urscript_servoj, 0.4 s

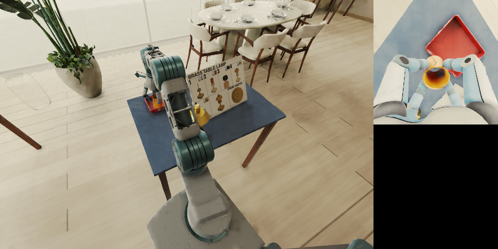R joints 15 -5 40 72 1 63 88, 712 -125 128, 8 -2 -100, -13 -99 1, 50, tips 0 -34 156, 34 0 156, 0 35 157, -35 0 157. Torso joints 556. Base. Camera 5 121 743, 54 -35 -77, -55 -84 0
servoj([0.2569, -0.0954, 0.7039, 1.2561, 0.0149, 1.0950, 1.5294])
rq_move(176)
set_thumb([0.000, -0.034, 0.156])
set_index([0.034, 0.000, 0.156])
set_middle([0.000, 0.035, 0.157])
set_ring([-0.035, 0.000, 0.157])
set_torso([0.556])
set_base([0.000, 0.000, 0.0000])

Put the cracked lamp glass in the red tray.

servoj([0.2559, -0.0365, 1.0114, 0.7400, 0.0092, 1.2917, 1.4762])
rq_move(199)
set_thumb([0.000, -0.023, 0.153])
set_index([0.018, 0.000, 0.151])
set_middle([0.000, 0.017, 0.149])
set_ring([-0.017, 0.000, 0.150])
set_base([0.000, 0.000, -0.0003])
